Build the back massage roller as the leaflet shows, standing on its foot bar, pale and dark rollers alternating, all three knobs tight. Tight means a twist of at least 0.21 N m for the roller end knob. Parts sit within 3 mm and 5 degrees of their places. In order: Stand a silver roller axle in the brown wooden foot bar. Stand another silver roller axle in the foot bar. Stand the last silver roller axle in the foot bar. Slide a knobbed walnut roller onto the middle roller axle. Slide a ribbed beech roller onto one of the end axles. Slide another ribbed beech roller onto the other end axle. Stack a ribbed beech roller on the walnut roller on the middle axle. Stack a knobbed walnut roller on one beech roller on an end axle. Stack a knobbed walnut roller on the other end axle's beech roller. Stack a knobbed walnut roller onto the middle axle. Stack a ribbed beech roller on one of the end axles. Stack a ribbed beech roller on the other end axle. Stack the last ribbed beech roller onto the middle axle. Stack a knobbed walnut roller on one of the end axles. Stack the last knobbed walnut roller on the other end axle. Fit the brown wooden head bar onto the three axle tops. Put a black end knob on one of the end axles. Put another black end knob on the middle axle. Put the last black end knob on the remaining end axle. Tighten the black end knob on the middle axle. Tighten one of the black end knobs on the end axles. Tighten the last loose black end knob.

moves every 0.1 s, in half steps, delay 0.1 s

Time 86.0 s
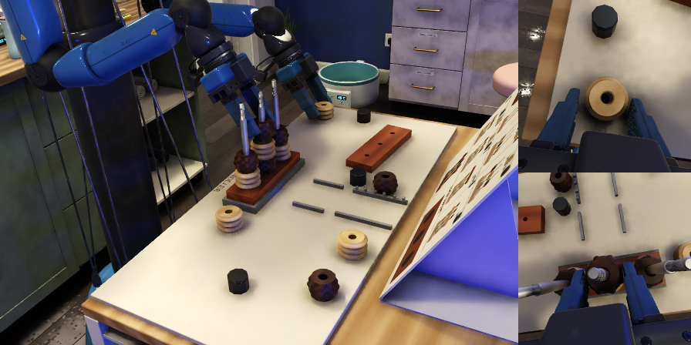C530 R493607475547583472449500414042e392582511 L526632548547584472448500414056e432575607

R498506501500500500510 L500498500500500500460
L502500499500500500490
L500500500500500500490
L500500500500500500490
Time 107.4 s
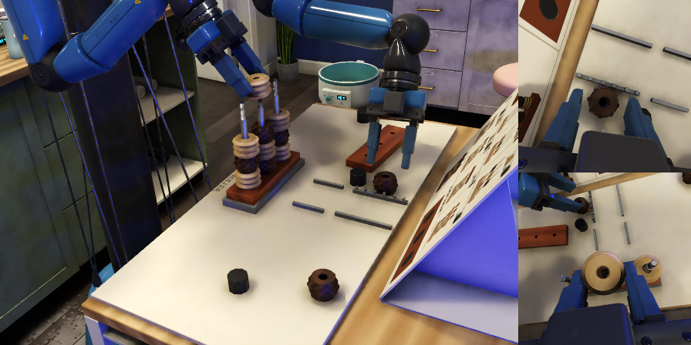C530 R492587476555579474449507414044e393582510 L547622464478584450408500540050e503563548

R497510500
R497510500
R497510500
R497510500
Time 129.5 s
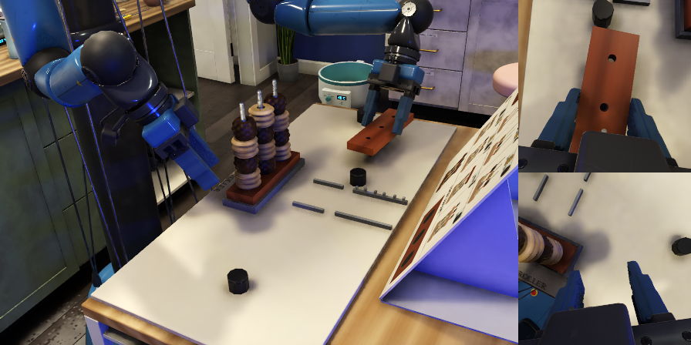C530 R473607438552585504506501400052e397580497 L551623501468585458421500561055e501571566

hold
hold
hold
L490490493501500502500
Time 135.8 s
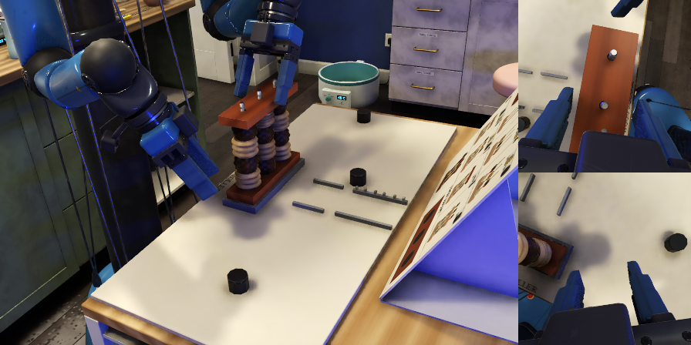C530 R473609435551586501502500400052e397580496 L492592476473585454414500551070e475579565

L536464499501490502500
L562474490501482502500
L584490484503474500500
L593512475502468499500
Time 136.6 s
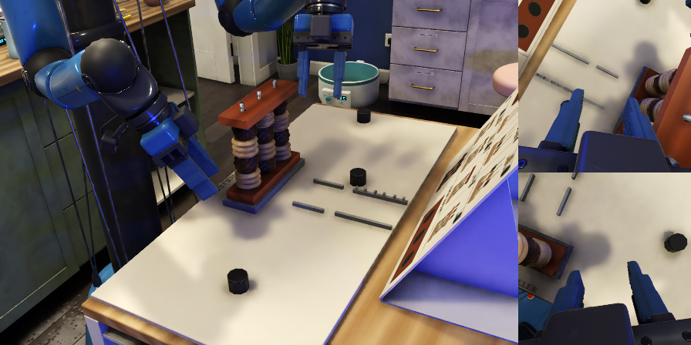C530 R473609435551586501502500400052e397580496 L520592469489586450402500521047e484575557

L541602505503472498500
L542594514503472498500
L543582519504474499500
L536562519503480500500
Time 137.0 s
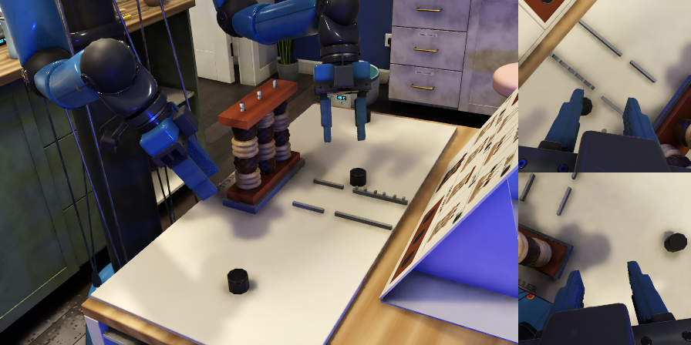C530 R473609435551586501502500400052e397580496 L530613469500587451400500500047e483576560

L523540515502486499500
L511518509
L502504503500498500500
hold
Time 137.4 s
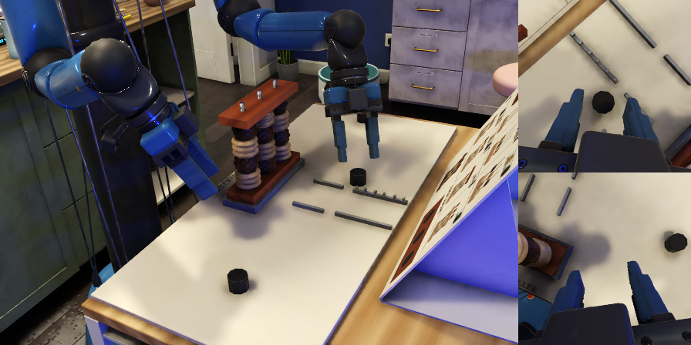C530 R473609435551586501502500400052e397580496 L536623472505588453401500489047e483577562

hold
R504506488500504500496 L499512498
R509512474501508502500 L499526498
R514520454501514502500 L499536498
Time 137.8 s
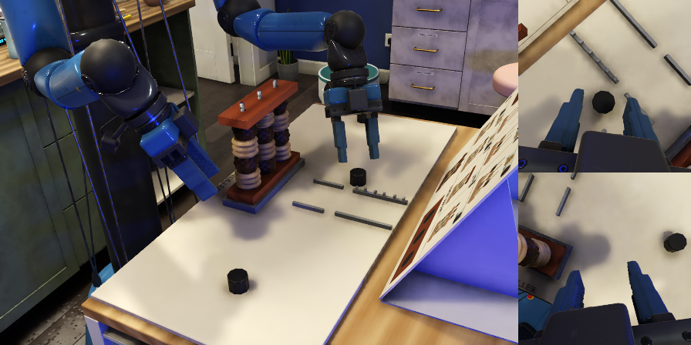C530 R473610434551586501501500400052e397580496 L536624472505588453401500489047e483577562

R518528436500518503500 L499538498
R522534428500520503500 L500530500
R527534424500522503500 L502518499500500500460
R527532427500522503500 L501508502500500500460
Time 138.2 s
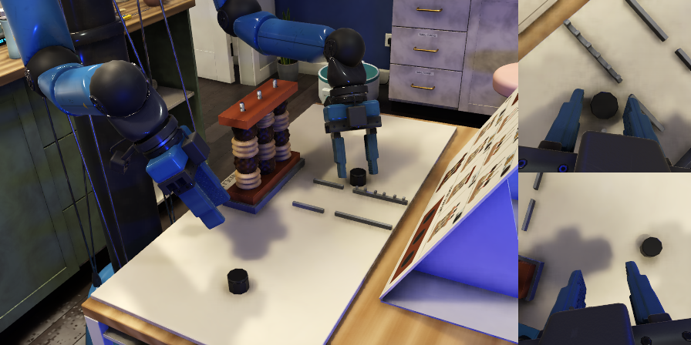C530 R477616421549587495489501401048e402578488 L535632472505588453401500489047e483576562

R523530432500520503500 L501500502500500500460
R516524447497516502500
R509516464497510502500 L500498500500500500460
R503506483498506501500
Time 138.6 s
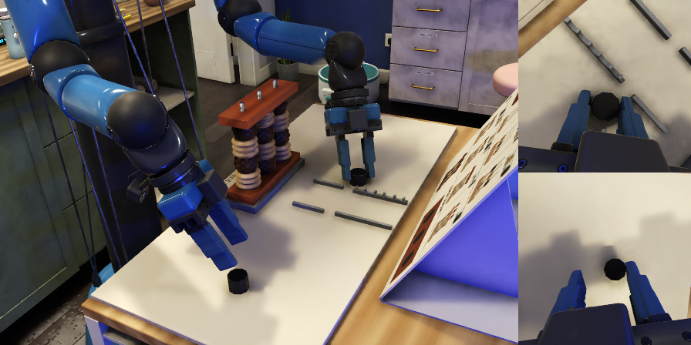C530 R482622408547588489476501403048e409573479 L536633472505588453401500489033e483576562

R501500494
R500498500500500500500
hold
L499488498
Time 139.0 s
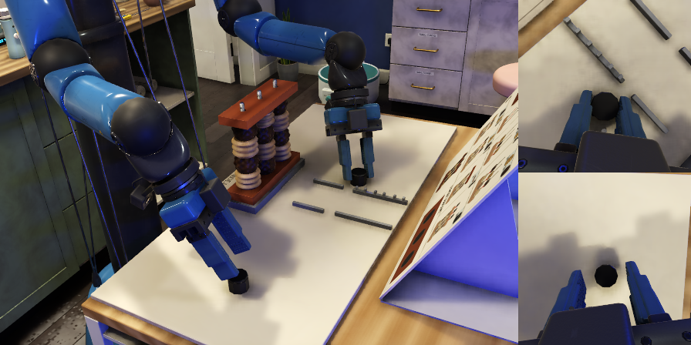C530 R482624404546588486472500404048e410572477 L536633472505588453401500489030e483576562

L496474498
L489454495502500499500
R498500501 L481436494504502499500
L468422486504502499500
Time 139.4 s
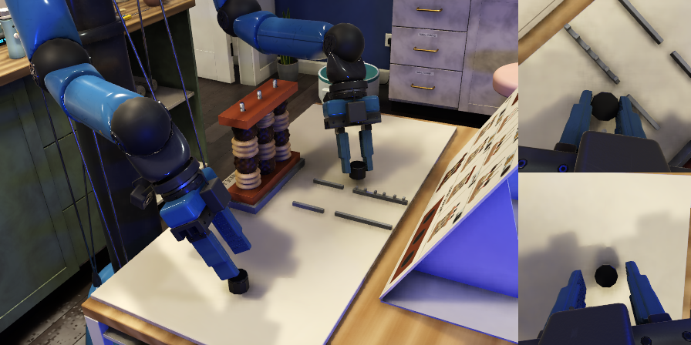C530 R482624404546588487472500404048e410572477 L535627471506588454401500489030e483577562

L456414480503502498500
L446412479502504496500
L440412481501502494500
L436414489497500495500
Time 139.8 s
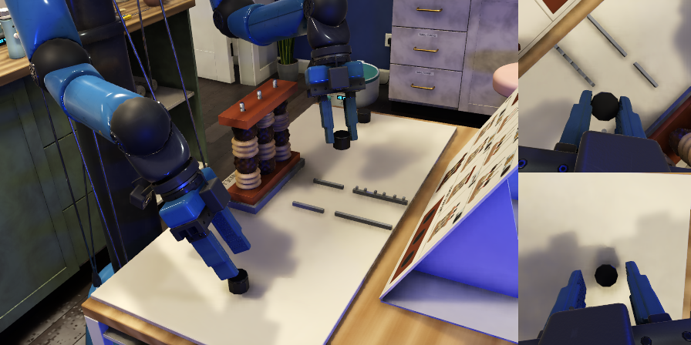C530 R482624404546588487472500404048e410572478 L526609468507589456400503491030e480576559

L433418496495502496500
L427424498493504497500
L418430495493504500500
L409446493498506504500
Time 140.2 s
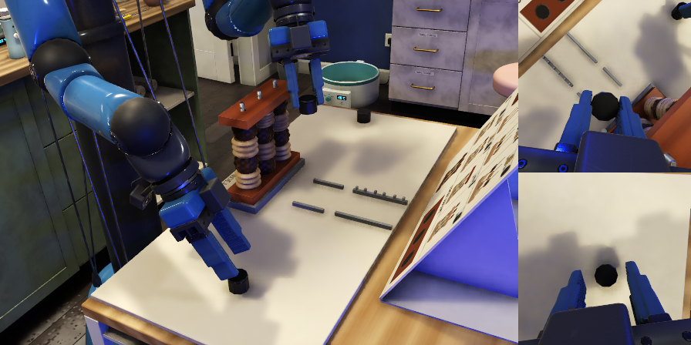C530 R482624404546588487472500404048e410572478 L511590466509587452401506492030e476577558

L404462492500510507500
L415480492503512508500
L434496490505510507500
L461508493503508505500
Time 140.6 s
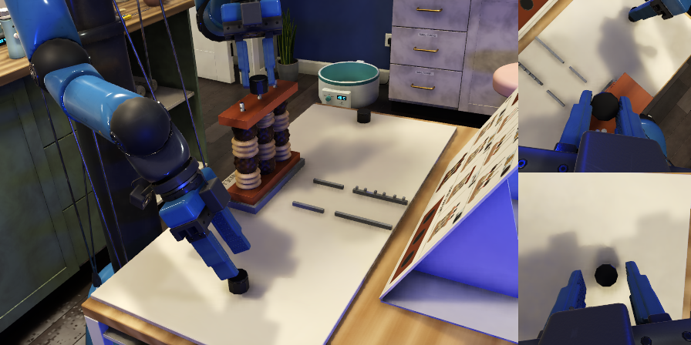C530 R482624404546588487472500404048e410572478 L493581465504587451400503497030e471577556

L483510497
L494506499
hold
hold
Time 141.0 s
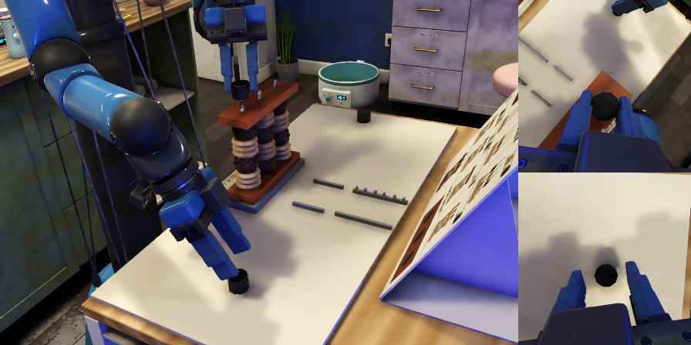C530 R482624404546588487472500404048e410572478 L486583464500588453400501501030e470576555

hold
L500504500
L500508500
L500510500
L500510500
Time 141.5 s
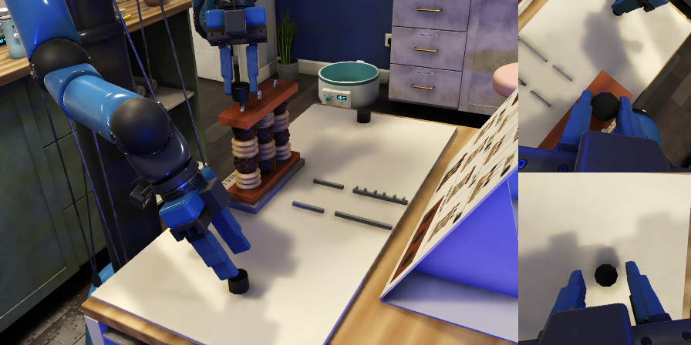C530 R482624404546588487472500404048e410572478 L486584464500588453400501501030e470577556

L500512500
L500512497
L499512498
L500510500
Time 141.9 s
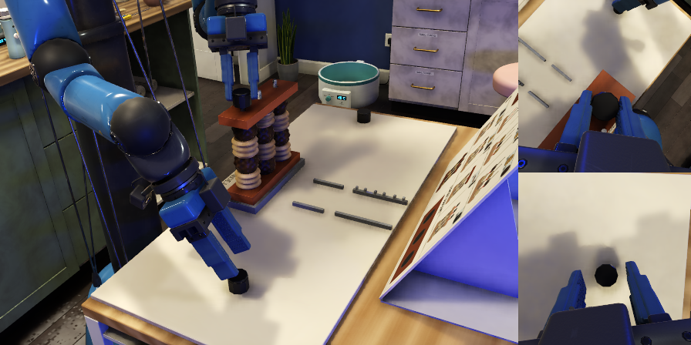C530 R482624404546588487472500404048e410572478 L486586463500588453400501501030e470577557

hold
L500500500
L500500500
hold
hold
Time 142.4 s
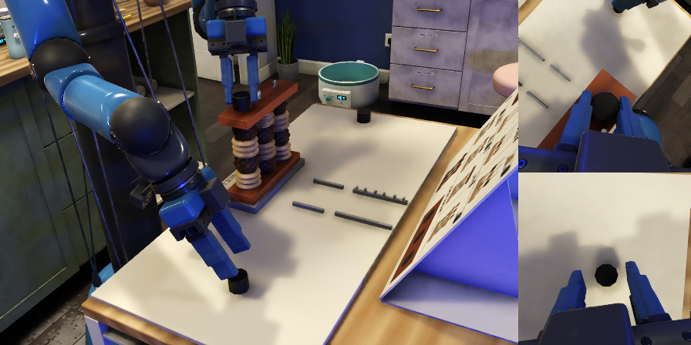C530 R482624404546588487472500404048e410572478 L485588463500588453400500501030e470577558

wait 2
R500512500 L501500502500500500515
R500526500 L503500500500500500511
R500534500 L502500499
R498536501
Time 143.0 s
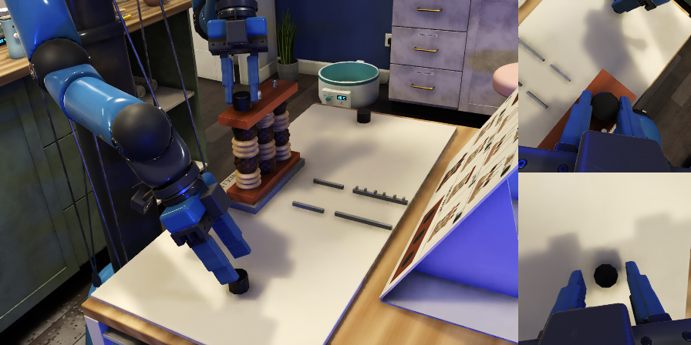C530 R482626404545588487472500404048e410572477 L486588464499588453400500501030e470577558

R498528501
R499516498500500500460 L498498501
R500504500500500500460 L498490504
R500500500500500500460 L498480504
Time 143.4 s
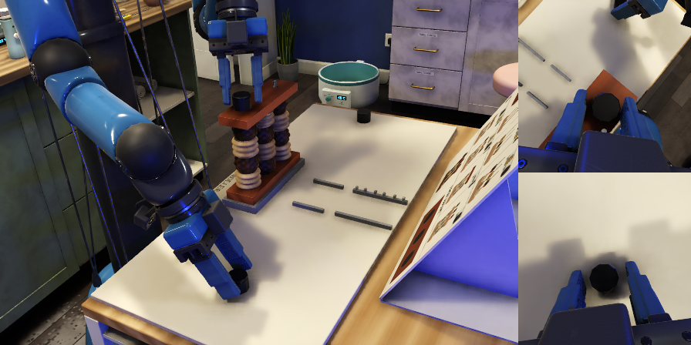C530 R482633404546588487472500404048e410572477 L486588463500588453400500501041e470577557

R498500501500500500460 L501466504
R500498500500500500469 L502456506
L502460503
R500500500 L500470503
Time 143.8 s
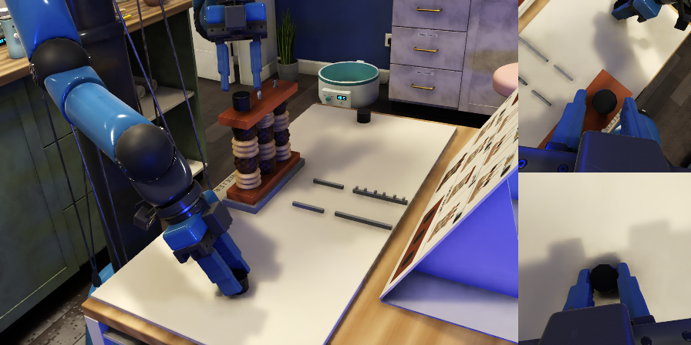C530 R482633404546588487472500404030e410572477 L486581465500588453400500501041e471576555

L498484501
R498498501
R500490500 L500500500
R500480500
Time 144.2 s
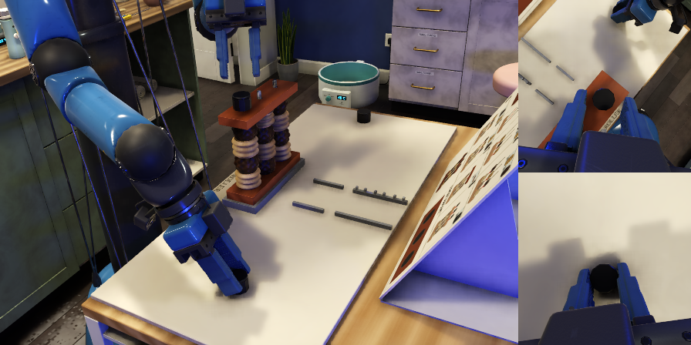C530 R482633404546588487472500404030e410572477 L486577465500588453400500501041e471575553

R501470502
R501462504
R500466503
R498478501
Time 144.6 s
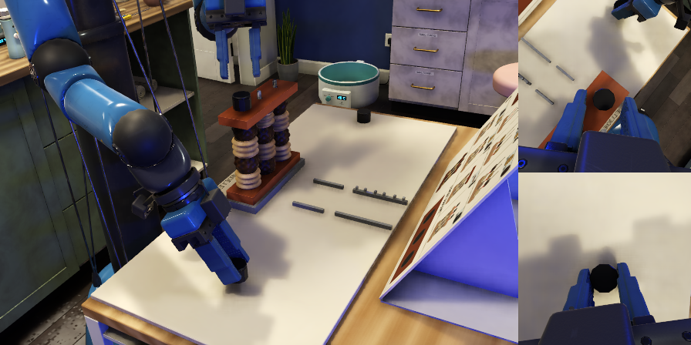C530 R482628404546588487472500404030e409572478 L486577465500588453400500501041e471575553

R500488500
hold
hold
R500500500
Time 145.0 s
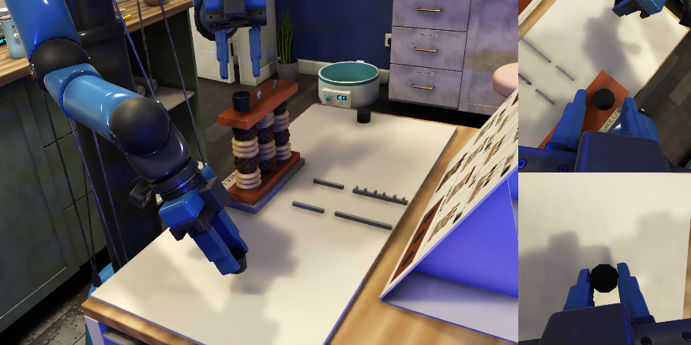C530 R482624405546588487472500404030e409572478 L486577465500588453400500501041e471575553

hold
B497496500
B491490500
B484483500
B479476500
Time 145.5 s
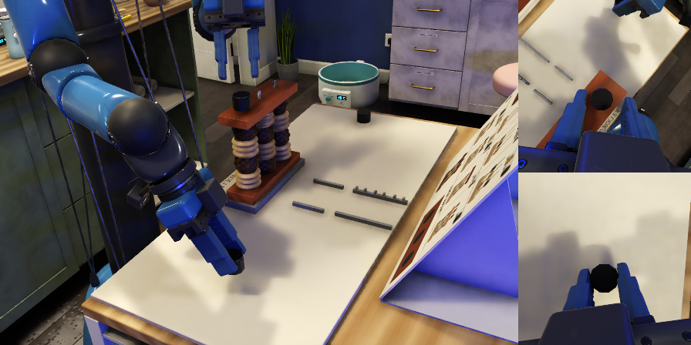C530 R480624404545588487472500404030e407572478 L484577465499588453400500501041e468575553

B475471500
B472468501
B470466501
B470466500
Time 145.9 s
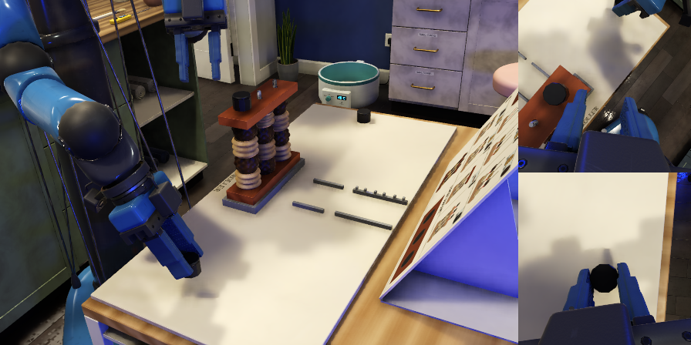C530 R466624404546588487472500404030e391572477 L470577464500588453400500501041e452575552

B471468500
B474471500
B478475500
B483480500
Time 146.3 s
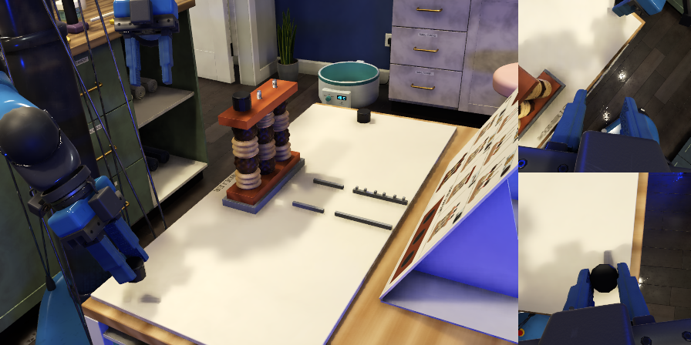C530 R446624403546588487473500404030e371572476 L450577463500588453400500501041e433575551

B488487501
B495494500
hold
hold
